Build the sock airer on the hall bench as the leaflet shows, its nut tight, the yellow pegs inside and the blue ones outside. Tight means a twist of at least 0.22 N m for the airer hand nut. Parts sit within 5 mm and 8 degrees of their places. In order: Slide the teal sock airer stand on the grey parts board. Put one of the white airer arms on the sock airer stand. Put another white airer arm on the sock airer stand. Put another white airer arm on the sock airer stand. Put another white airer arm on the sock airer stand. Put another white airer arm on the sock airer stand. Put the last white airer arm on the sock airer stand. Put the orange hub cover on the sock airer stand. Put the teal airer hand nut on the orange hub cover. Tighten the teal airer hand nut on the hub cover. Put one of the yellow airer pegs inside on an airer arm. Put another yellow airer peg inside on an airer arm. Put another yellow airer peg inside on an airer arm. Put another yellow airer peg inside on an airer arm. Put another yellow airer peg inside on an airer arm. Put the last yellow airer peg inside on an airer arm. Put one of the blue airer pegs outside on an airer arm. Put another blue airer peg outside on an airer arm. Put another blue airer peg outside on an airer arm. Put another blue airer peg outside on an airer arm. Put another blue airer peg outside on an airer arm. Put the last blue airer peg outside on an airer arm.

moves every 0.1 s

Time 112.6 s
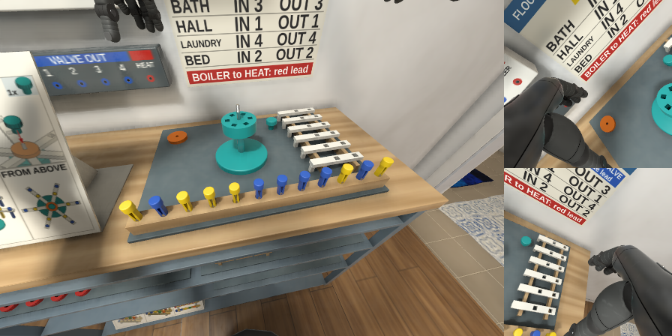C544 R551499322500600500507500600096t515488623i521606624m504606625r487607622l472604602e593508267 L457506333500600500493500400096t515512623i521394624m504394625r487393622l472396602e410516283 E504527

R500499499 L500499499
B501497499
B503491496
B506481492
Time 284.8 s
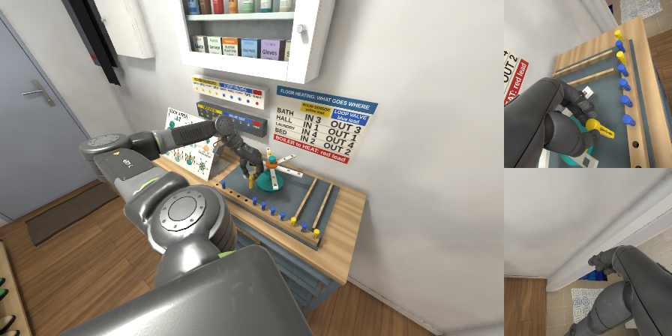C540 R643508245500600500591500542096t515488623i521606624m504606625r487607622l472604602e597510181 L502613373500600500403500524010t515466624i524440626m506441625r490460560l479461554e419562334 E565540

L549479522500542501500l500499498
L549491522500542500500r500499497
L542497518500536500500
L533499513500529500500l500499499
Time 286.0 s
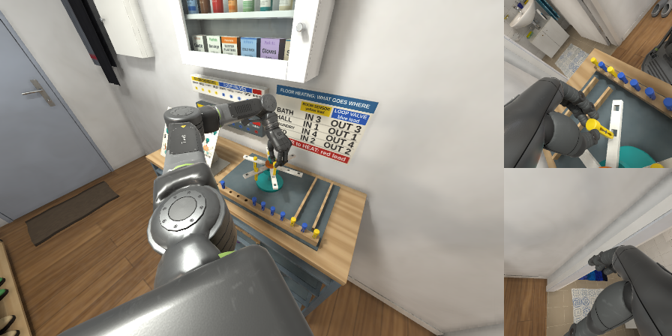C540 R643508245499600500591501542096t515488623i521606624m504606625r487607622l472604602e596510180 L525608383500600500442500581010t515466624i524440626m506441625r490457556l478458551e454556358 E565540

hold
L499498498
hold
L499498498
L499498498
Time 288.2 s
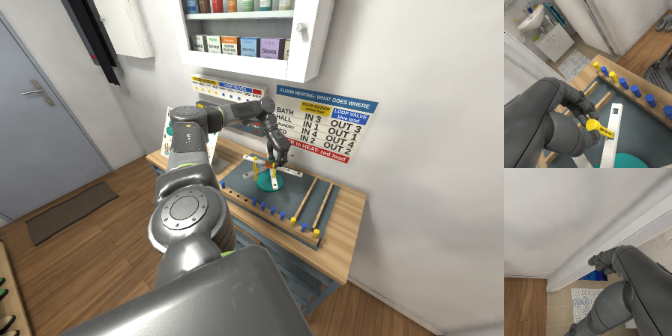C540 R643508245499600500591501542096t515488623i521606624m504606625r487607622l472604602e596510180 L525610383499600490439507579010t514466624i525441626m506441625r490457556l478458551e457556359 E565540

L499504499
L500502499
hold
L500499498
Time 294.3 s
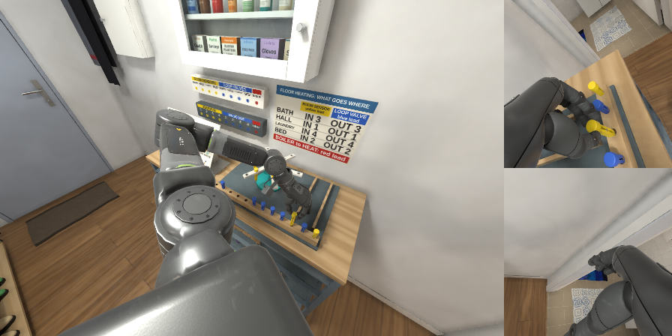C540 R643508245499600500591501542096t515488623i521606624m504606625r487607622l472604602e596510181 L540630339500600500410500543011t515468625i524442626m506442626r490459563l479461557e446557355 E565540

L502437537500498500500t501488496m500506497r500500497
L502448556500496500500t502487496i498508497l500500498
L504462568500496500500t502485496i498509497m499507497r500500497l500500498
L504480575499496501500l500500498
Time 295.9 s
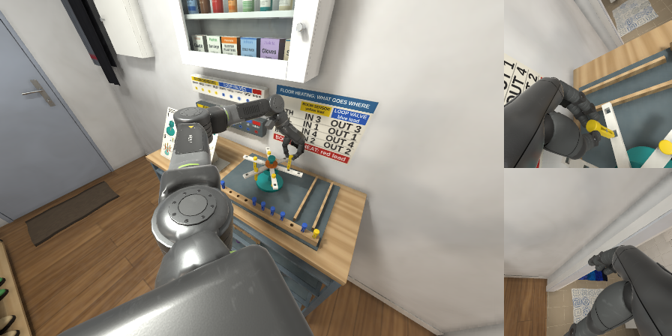C540 R643508245499600500591501542096t515488623i521606624m504606625r487607622l472604602e596510180 L543608394500600500405500533010t515468624i525443625m506443625r490457556l478458551e459557359 E565540

hold
hold
L499497498i497508497m500504498
hold
Lt502488497
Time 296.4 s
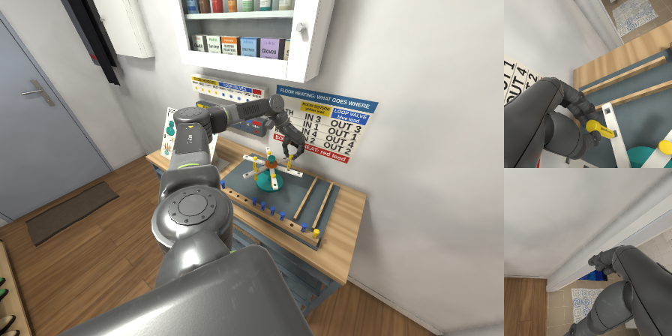C540 R643508245499600500591501542096t515488623i521606624m504606625r487607622l472604602e596510180 L543607394500600500405500532011t515468624i524442625m506443625r490457556l478458551e459557359 E565540

Li498509497
hold
hold
L499499498499499499500t501487496
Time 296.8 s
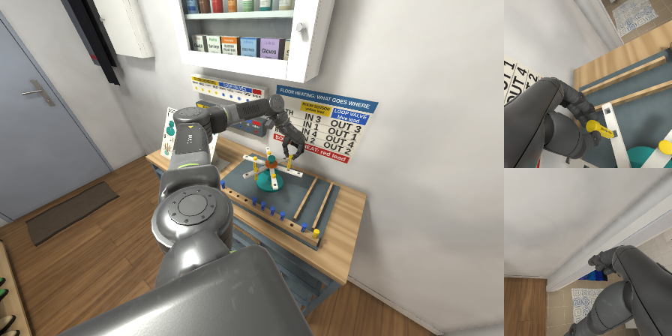C540 R643508245499600500591501542096t515488623i521606624m504606625r487607622l472604602e596510180 L543607394500600500405500532011t515468624i523442626m506443625r490457556l478458551e459557359 E565540

L499498498498499499500
L499499499497499499500t501486496i498510496m500504498
L499501500497499499500t502486496
L500504499497499499500m500505498
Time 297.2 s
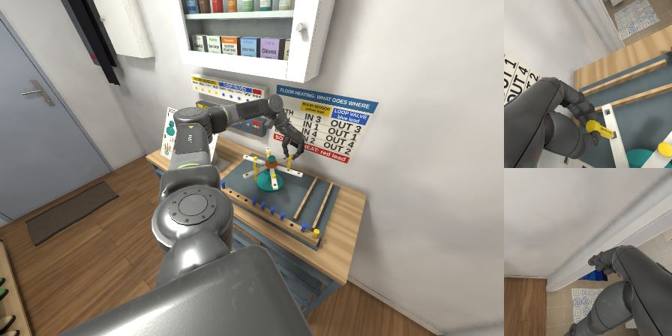C540 R643508245499600500591501542096t515488623i521606624m504606625r487607622l472604602e596510180 L543608394501600496405502531010t515468624i523443625m506443625r490457556l478458551e459557359 E565540

L500505499
L499505498
L499505498t502485496
L499504498
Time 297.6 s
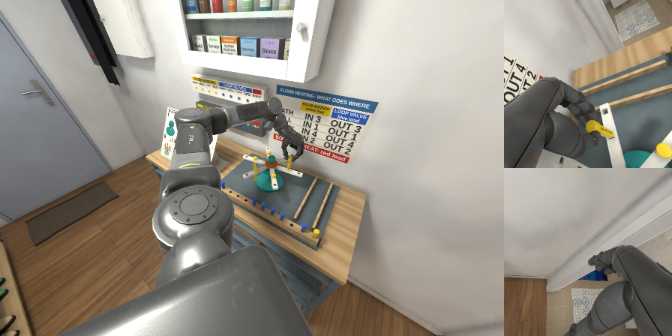C540 R643508245499600500591501542096t515488623i521606624m504606625r487607622l472604602e596510180 L543610394501600495405503531010t515468624i523443625m506443625r490457556l478458551e460557359 E565540

hold
L500500499
hold
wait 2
L499501498
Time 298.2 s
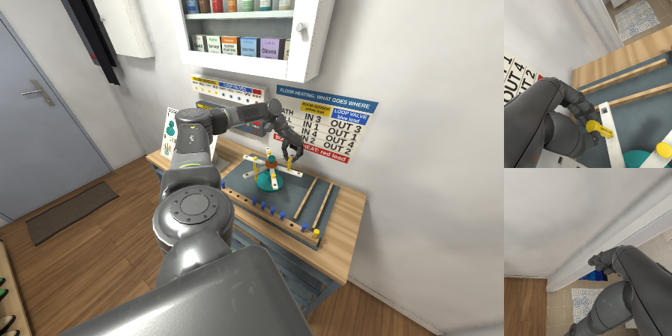C540 R643508245499600500591501542096t515488623i521606624m504606625r487607622l472604602e596510180 L543611394501600495405503531010t515468625i523443625m506443625r490457556l478458551e460558359 E565540

L499505498
L499513498
L500520499
L500524499e504501502
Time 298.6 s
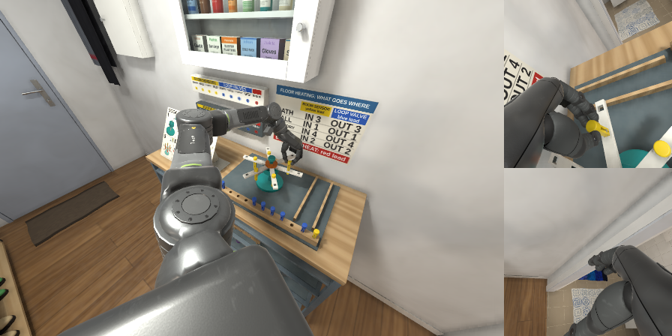C540 R643508245499600500591501542096t515488623i521606624m504606625r487607622l472604602e596510180 L543616394501600495405503531010t515468625i523443625m506443625r490457556l478458551e460558360 E565540

L500524498t501489497i499508498m500504499e504501501
L500517499t500496499i500503499m500501499e504501501
L499511499t500501500i500499500m500499500
Lt500501500
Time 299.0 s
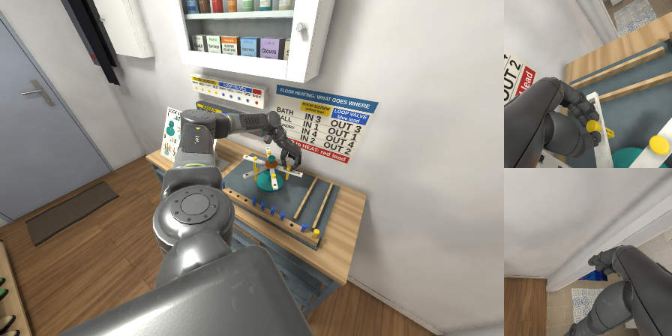C540 R643508245499600500591501542096t515488623i521606624m504606625r487607622l472604602e596510180 L543624394501600495405503531012t515469625i524442626m506442625r490457556l478458551e462559360 E565540

L499499498t500502500i499498500m500498500
L500493496t500503500i499498500m500497500
L501488492m500498500
L504486478501501500500t500506500i500492500m500492500r500501502l500501502
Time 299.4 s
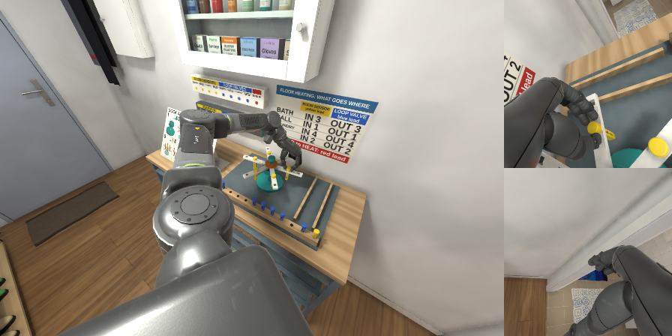C540 R643508245499600500591501542096t515488623i521606624m504606625r487607622l472604602e596510180 L543622393501600495405503531018t515472625i523439626m506439626r490457556l478458551e461559360 E565540

L508490461501502500500t501500500i500497500m500497500r500501504l500501503
L513494442501503500500t500502500i500494500m500494500r500503505l501502506
L516496430501504500500t500499500i500498500m500498500r500501506l500501504
L517498424502505500500t500502500i500496500m500496500
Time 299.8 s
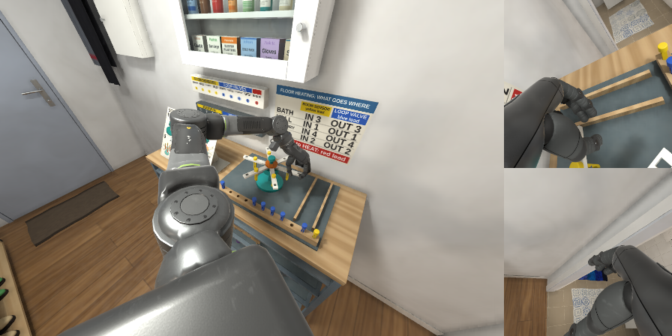C540 R643508245499600500591501542096t515488623i521606624m504606625r487607622l472604602e596510180 L547620374501600496406502534026t515474625i523433626m506433626r490460561l478460556e455557358 E565540

L517499422502505500500t500501500i501499500m500499500r500500504l500500502
L517502422501504501500t500502500i500498500m500498500r500500502
L517506422501504500500r500500502
L516519428501504500500t500502500i500498500m500498500l501500501
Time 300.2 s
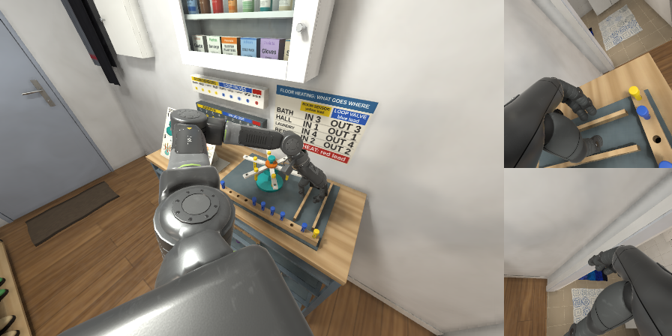C540 R643508245499600500591501542096t515488623i521606624m504606625r487607622l472604602e596510181 L554621345500600499408500539029t515475625i523431626m506431626r490460565l478460558e457558359 E565540

L514531436501503500500r500500501e529506508
L510532454500502500500l500500501
L506523472
L502512488l500501501
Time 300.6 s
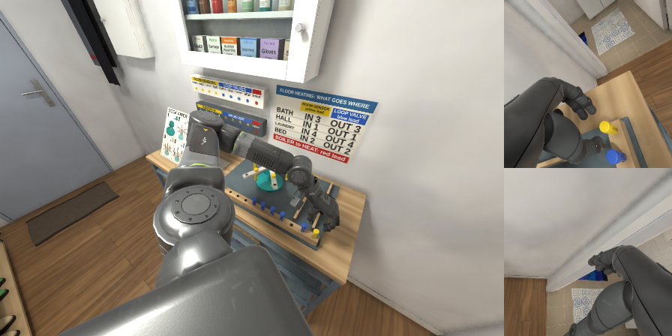C540 R643508246499600500591501542096t515488623i521606624m504606625r487607622l472604602e595510181 L558632327500600500409500542032t515476625i524430626m506430626r490460566l478460559e466561361 E565540

hold
hold
hold
hold
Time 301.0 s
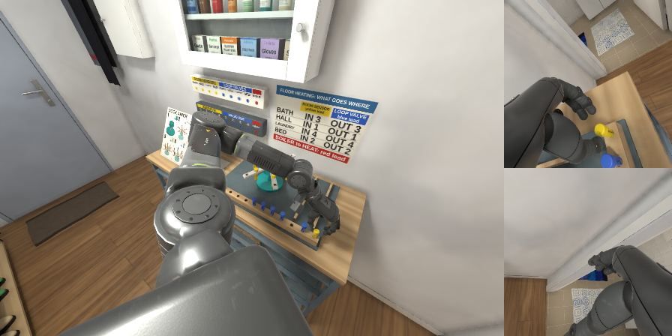C540 R643508246499600500591500542096t515488623i521606624m504606625r487607622l472604602e596510181 L558633326500600500409500542032t515476625i524430626m506430626r490460566l478461559e467561361 E565540

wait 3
L499499499
hold
hold
L499502499
L499505499
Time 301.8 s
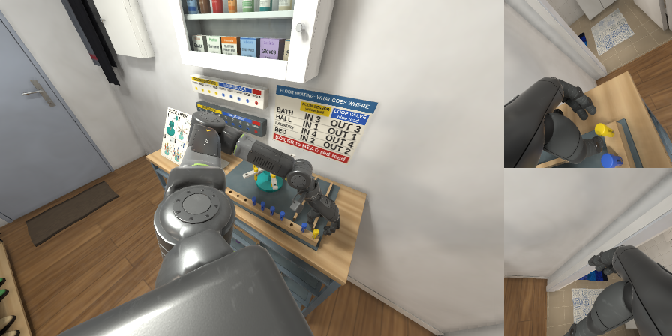C540 R643508246499600500591501542096t515488623i521606624m504606625r487607622l472604602e596510181 L558634326500600500409500542032t515476625i524430626m506430626r490460566l478461559e467561361 E565540

L499510499
L499512498
L499511498
L500508499t500496500i500504500m500503500
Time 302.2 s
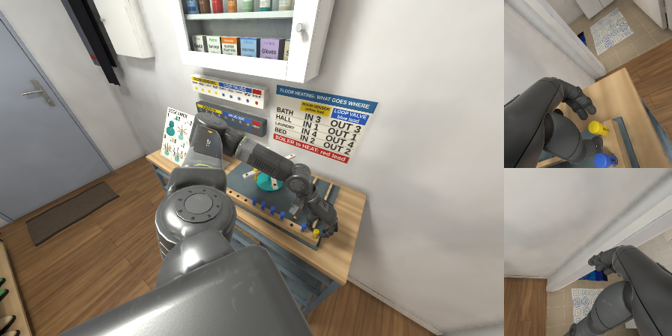C540 R643508246499600500591501542096t515488623i521606624m504606625r487607622l472604602e595510181 L558638326500600499409500543032t515476625i524430626m506430626r490460566l478461559e468562361 E565540

Lt500494500i500507500m500506500
hold
L499499498t500495500i500507500m500506500
Lt500495500i500507500m500506500
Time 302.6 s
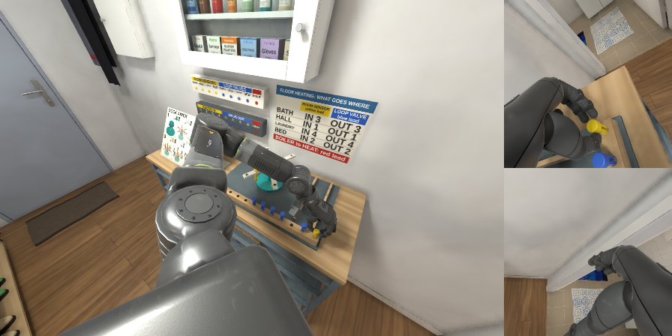C540 R643508246499600500591501542096t515488623i521606624m504606625r487607622l472604602e595510181 L558639326500600500409500542019t515471625i524437626m506436626r490460566l478461559e469563361 E565540

Lt500495500i500507500m500506500
Lt500495500i500507500m500506500
Lt501500500i500502499m500506500
L500498499t501495499i499505499m500502499
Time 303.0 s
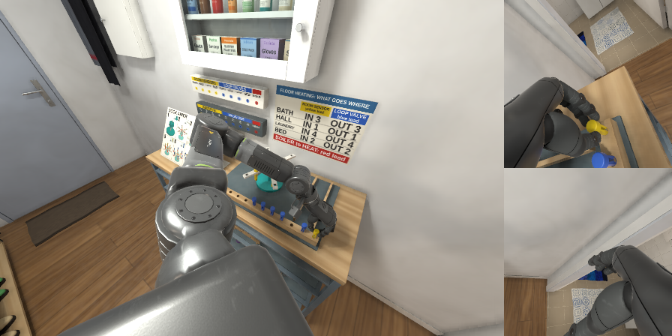C540 R643508246499600500591501542096t515488623i521606624m504606625r487607622l472604602e596510181 L558639326500600500409500542012t514469625i525442627m506442626r490460566l478461559e469563361 E565540

L500494499t501489497i499506498m500503498r500500499l500500499
L500486499t501482495i498508497m500504497r500500497l501500497
L499468501t501486496i498507497m500504498
L498452505501498500500t502487496r500500497l501499497
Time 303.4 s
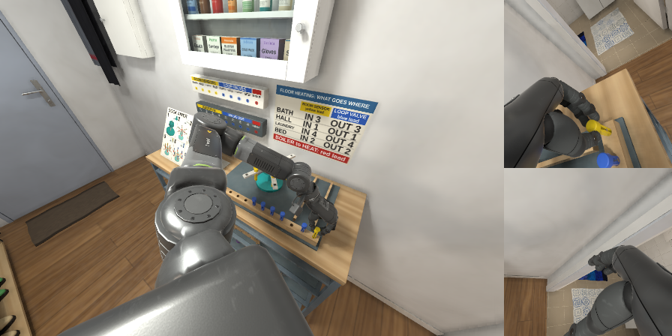C540 R643508246499600500591501542096t515488623i521606624m504606625r487607622l472604602e595510181 L558635326500600500409500542011t514468625i524442626m507442626r490460563l479461557e467561361 E565540

L496438519500493500500r500500497l501499497
L493435536500486500500i499508497m499505497
L489438555500479500500t502486496i498509497m499506497r500500497l500500498
L486448567500475501500t502484495i498510497m499507497r500500497l500500498
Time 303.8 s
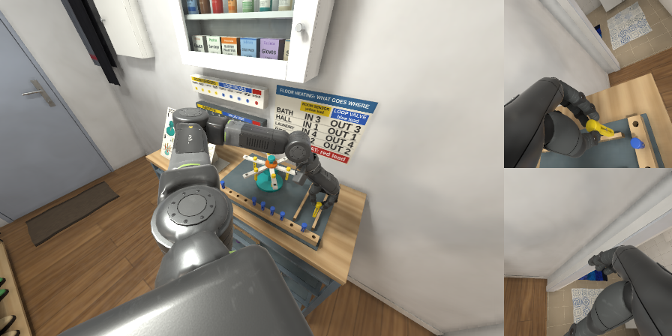C540 R643508246499600500591501542096t515488623i521606624m504606625r487607622l472604602e595510181 L556611339501600500404501527010t514467625i525442626m506442625r490460560l479460554e456557359 E565540

L485466574500473501500t503484495l500500498
L486482576500472501500r500499498l500499498
L486493576500471500500
L486497575501471500500r500499499
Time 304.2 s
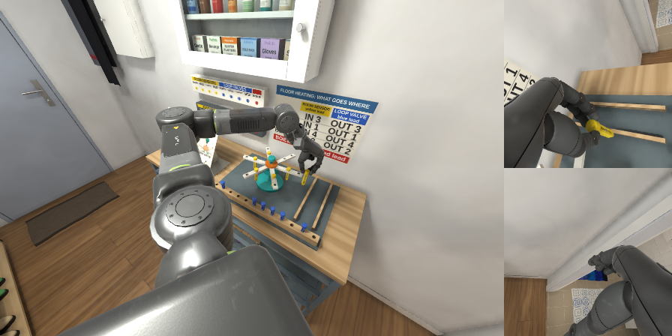C540 R643508246499600500591500542096t515488623i521606624m504606625r487607622l472604602e596510181 L551602368500600499400500491010t514467625i524442626m506442625r490459558l479459552e450556356 E565540

L486499575501472500500
L486500575501472501500r499499499l500499499
L486500574501472501500
L487502571501473500500
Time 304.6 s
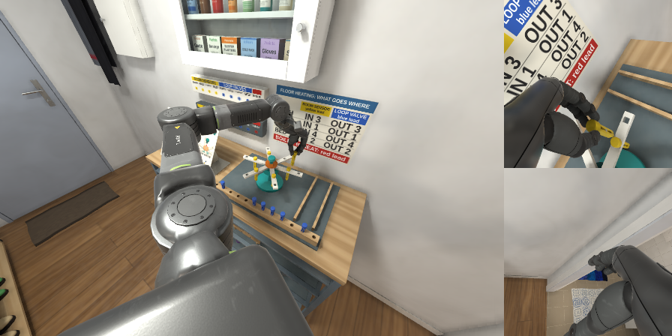C540 R643508245499600500591500542096t515488623i521606624m504606625r487607622l472604602e596510180 L545602397500600499411499455010t514467625i524442626m506442625r490458557l478458551e452556357 E565540

L490510557501478500500r500499499
L493517541501485500500
L496515522502492500500
L498508508502496500500
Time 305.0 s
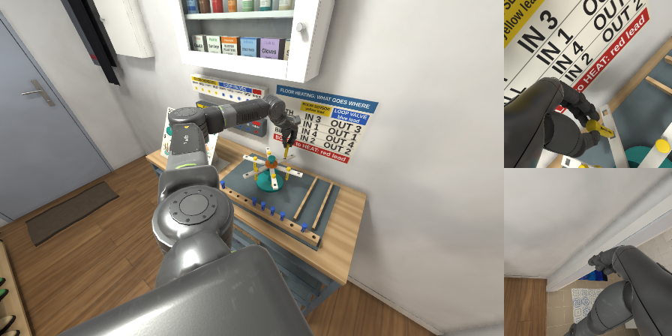C540 R643508245499600500591501542096t515488623i521606624m504606625r487607622l472604602e596510180 L542607415500600499423499436010t514467625i524442626m506442625r490458556l478458551e457557358 E565540

hold
Lt502488497i498508497m500504498r500499500
L500499498
hold
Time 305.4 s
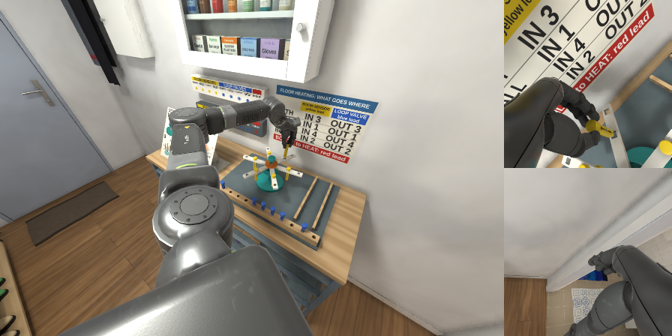C540 R643508245499600500591501542096t515488623i521606624m504606625r487607622l472604602e596510180 L542608415500600500424500435010t514468625i524443626m506442625r490457556l478458551e457557359 E565540

hold
L500498499500499500500
L499498499499498499500
L498499499498496498500
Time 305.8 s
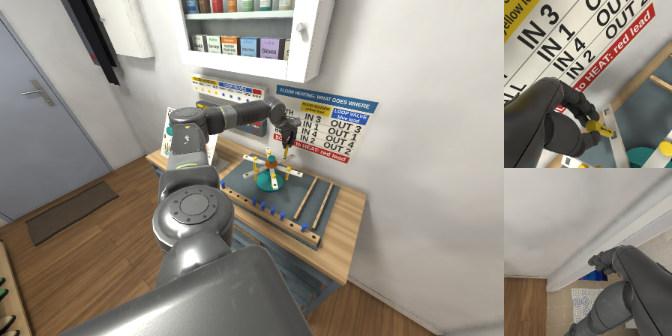C540 R643508245499600500591501542096t515488623i521606624m504606625r487607622l472604602e596510180 L542608415500600500425500434010t514468625i524443626m506442625r490457556l478458551e457557359 E565540

L497501499498495497500
L498503499499496498500
L499504498
L500505498
